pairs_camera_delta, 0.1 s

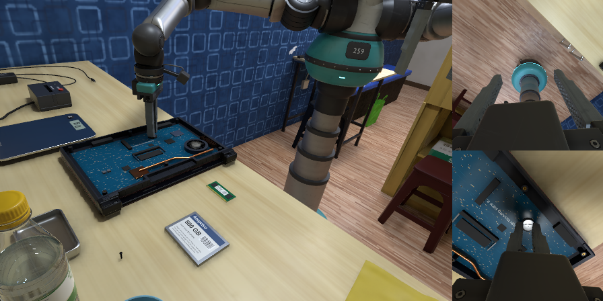R -197 -55 743, -10 85 52, 10 -51 85, 13. L 342 -136 470, -10 85 52, -99 -11 -1, 80. Camera 398, 10 -85 -52

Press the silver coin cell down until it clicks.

R: position x=+0 y=+4 z=+4 grip=-13
